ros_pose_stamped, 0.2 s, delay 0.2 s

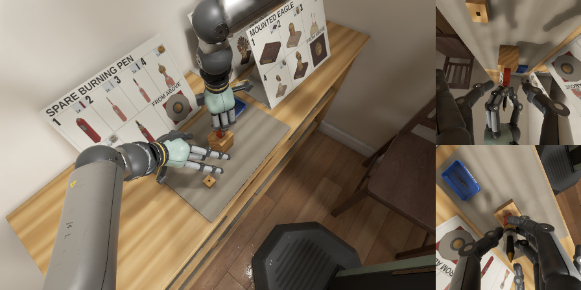R 562 -25 155, 0 -2 -100, -89 47 -1, 19, tips 0 -16 145, 23 7 144, 0 20 148, -23 7 144. L 562 73 153, 1 -76 -65, 100 2 0, 49, tips 0 34 145, 23 -102 129, 0 -33 147, -23 -103 129. Base. Camera 266 284 717, 37 -37 -85, -75 -66 -5
right_pose: {position: {x: 0.5620, y: -0.0254, z: 0.1551}, orientation: {x: 0.517, y: -0.856, z: 0.009, w: 0.004}}
right_gripper: {position: 0.0192}
right_thumb: {thumb_x: 0.0000, thumb_y: -0.0164, thumb_z: 0.1448}
right_index: {index_x: 0.0230, index_y: 0.0069, index_z: 0.1436}
right_middle: {middle_x: 0.0000, middle_y: 0.0204, middle_z: 0.1475}
right_ring: {ring_x: -0.0230, ring_y: 0.0073, ring_z: 0.1438}
left_pose: {position: {x: 0.5616, y: 0.0728, z: 0.1526}, orientation: {x: 0.635, y: 0.648, z: -0.295, w: 0.299}}
left_gripper: {position: 0.0492}
left_thumb: {thumb_x: 0.0000, thumb_y: 0.0343, thumb_z: 0.1449}
left_index: {index_x: 0.0230, index_y: -0.1024, index_z: 0.1293}
left_middle: {middle_x: 0.0000, middle_y: -0.0326, middle_z: 0.1467}
left_ring: {ring_x: -0.0230, ring_y: -0.1027, ring_z: 0.1290}
base: {forward: 0.0000, left: 0.0000, turn_left: 0.000}

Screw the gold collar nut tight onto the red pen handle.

right_pose: {position: {x: 0.5607, y: -0.0224, z: 0.1554}, orientation: {x: 0.116, y: -0.993, z: 0.008, w: 0.001}}
right_gripper: {position: 0.0037}
right_thumb: {thumb_x: 0.0000, thumb_y: -0.0054, thumb_z: 0.1408}
right_index: {index_x: 0.0230, index_y: 0.0077, index_z: 0.1445}
right_middle: {middle_x: 0.0000, middle_y: 0.0044, middle_z: 0.1425}
right_ring: {ring_x: -0.0230, ring_y: 0.0081, ring_z: 0.1437}
left_pose: {position: {x: 0.5612, y: 0.0730, z: 0.1520}, orientation: {x: 0.635, y: 0.648, z: -0.295, w: 0.299}}
left_gripper: {position: 0.0501}
left_thumb: {thumb_x: 0.0000, thumb_y: 0.0346, thumb_z: 0.1449}
left_index: {index_x: 0.0230, index_y: -0.1023, index_z: 0.1294}
left_middle: {middle_x: 0.0000, middle_y: -0.0328, middle_z: 0.1466}
left_ring: {ring_x: -0.0230, ring_y: -0.1025, ring_z: 0.1297}
base: {forward: 0.0001, left: 0.0001, turn_left: 0.000}
